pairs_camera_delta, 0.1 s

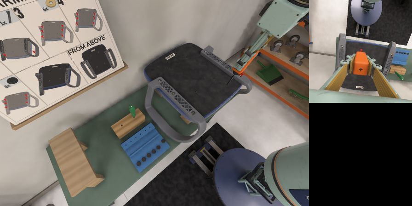R 372 -172 597, -7 45 89, -77 54 -34, 41. Base. Camera 841, -1 -50 -87

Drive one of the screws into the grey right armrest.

position x=+42 y=-29 z=+16 rotation rx=+0.6 ry=+1.4 rz=-0.2 grip=-21 | base forward=+0 left=+0 turn_left=+0.0
